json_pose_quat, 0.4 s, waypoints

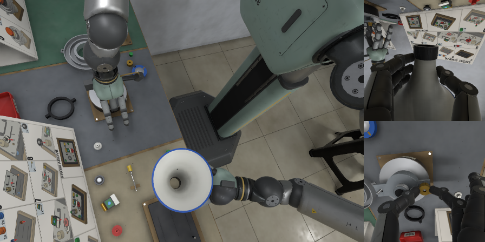R 520 -23 87, 0 0 -100, 0 100 0, 16, tips 0 -17 144, 23 85 142, 0 16 146, -23 87 141. L 427 282 175, 89 -44 -12, 45 89 3, 38, tips 0 29 145, 23 -25 146, 0 -26 146, -23 -33 146. Base. Camera 550 296 766, -30 -26 -92, -92 35 20
{"right": {"position": [0.520, -0.023, 0.087], "rotation": [0.001, 0.000, -1.000, 0.000], "gripper": 0.016, "thumb": [0.000, -0.017, 0.144], "index": [0.023, 0.085, 0.142], "middle": [0.000, 0.016, 0.146], "ring": [-0.023, 0.087, 0.141]}, "left": {"position": [0.427, 0.282, 0.175], "rotation": [0.650, 0.184, 0.724, -0.141], "gripper": 0.038, "thumb": [0.000, 0.029, 0.145], "index": [0.023, -0.025, 0.146], "middle": [0.000, -0.026, 0.146], "ring": [-0.023, -0.033, 0.146]}, "base": [0.000, 0.000, 0.000]}

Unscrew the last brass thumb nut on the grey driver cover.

{"right": {"position": [0.519, -0.023, 0.087], "rotation": [0.002, 0.414, -0.910, 0.001], "gripper": 0.001, "thumb": [0.000, -0.007, 0.140], "index": [0.023, 0.080, 0.145], "middle": [0.000, 0.000, 0.139], "ring": [-0.023, 0.082, 0.144]}, "left": {"position": [0.427, 0.282, 0.174], "gripper": 0.023, "thumb": [0.000, 0.020, 0.142], "index": [0.023, -0.021, 0.145], "middle": [0.000, -0.019, 0.145], "ring": [-0.023, -0.027, 0.144]}}
